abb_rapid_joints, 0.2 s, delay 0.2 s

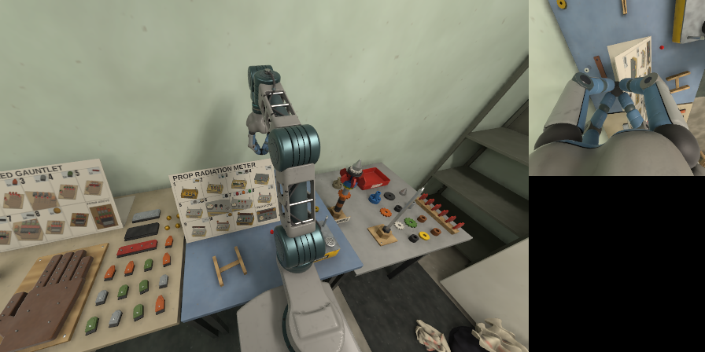R joints 3 -5 15 66 2 98 -124, 610 1 317, 1 0 -100, -56 83 0, 16, tips 0 -19 156, 19 0 157, 0 17 157, -17 0 157. Torso joints 591. Base. Camera 20 142 724, 71 -19 -68, -25 -97 0
MoveAbsJ [3.0,-4.6,15.5,66.1,1.7,98.0,-124.0], vmax, fine, tool0;
g_MoveTo 16.4;
Set_thumb [0.0,-18.6,156.3];
Set_index [18.9,0.0,156.8];
Set_middle [0.0,16.8,156.9];
Set_ring [-16.5,0.0,156.8];
Set_torso [590.8];
Set_base [0.0,0.0,0.0];

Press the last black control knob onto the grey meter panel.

MoveAbsJ [7.2,-4.8,7.3,78.2,2.7,94.2,-129.9], vmax, fine, tool0;
g_MoveTo 1.4;
Set_thumb [0.0,-12.4,153.4];
Set_index [7.7,0.0,151.4];
Set_middle [0.0,6.1,151.4];
Set_ring [-5.6,0.0,151.6];
